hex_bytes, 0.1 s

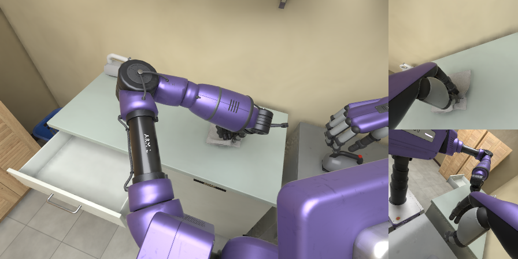R 657 678 500, 0 100 0, -100 0 0, 45, tips 27 46 218, 37 118 219, 7 118 219, -22 119 213, -48 122 191. L 262 876 690, -1 100 1, 28 1 -96, 0, tips 25 -70 218, 36 -93 221, 6 -89 219, -22 -88 213, -48 -91 191. Camera 1807, 4 77 64, 100 -6 0

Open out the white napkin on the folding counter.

800800800800800800BAC8008008008008008008008008008008008008008008008037FE7BF800800800FFF800800800800800800800800800800800800800800800
